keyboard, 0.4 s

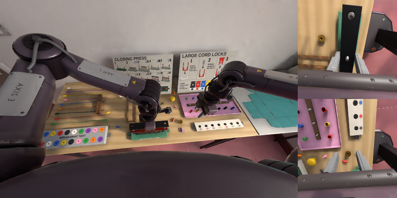R 284 533 265, 0 100 0, 8 0 -100, 44. L 0 549 194, 0 100 0, 9 0 -100, 35. Base. Head -2 56. Camera 689, 0 83 55, 100 0 0

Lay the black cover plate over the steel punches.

L> f2 s1 x35
